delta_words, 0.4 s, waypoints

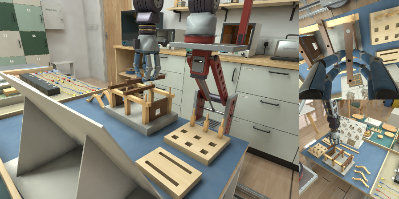R -8 156 634, -1 100 0, 57 0 -82, 11, tips 18 -13 145, 18 14 146, -18 14 145, -18 -13 146. Base. Camera 356, 1 36 93, 100 -3 0

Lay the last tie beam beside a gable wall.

R right 51 down 20 away 1 ccw 11 close 11t500523487i500466480m500466480r500535479
